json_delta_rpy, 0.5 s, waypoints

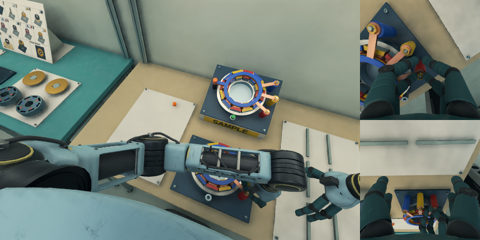R 351 -291 987, 0 26 -97, -100 1 0, 112, tips 19 -66 132, 19 66 131, -19 66 131, -19 -66 131. L 309 -149 967, 7 -5 -100, -65 -76 0, 4, tips 19 10 130, 19 -9 129, -19 -12 130, -19 14 131. Base. Camera 118 23 1530, 51 21 -83, 38 -93 0

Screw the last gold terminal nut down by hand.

{"right": {"position": {"x": 0.1, "y": 0.3, "z": 0.0}, "thumb": {"thumb_x": 0.1, "thumb_y": 0.1, "thumb_z": 0.0}, "index": {"index_x": 0.0, "index_y": -0.1, "index_z": 0.1}, "middle": {"middle_x": 0.0, "middle_y": -0.1, "middle_z": 0.1}, "ring": {"ring_x": 0.0, "ring_y": -0.6, "ring_z": 0.1}}, "left": {"position": {"x": -6.8, "y": -4.7, "z": 0.9}, "rotation": {"roll": 0.1, "pitch": 0.1, "yaw": -24.0}, "grip": 0.08, "thumb": {"thumb_x": 0.0, "thumb_y": 2.0, "thumb_z": 1.0}, "index": {"index_x": 0.0, "index_y": -3.0, "index_z": 2.0}, "middle": {"middle_x": 0.0, "middle_y": 0.0, "middle_z": 1.0}, "ring": {"ring_x": 0.0, "ring_y": -1.0, "ring_z": 0.0}}, "base": {"forward": 0.2, "left": 0.1, "turn_left": 0.0}}
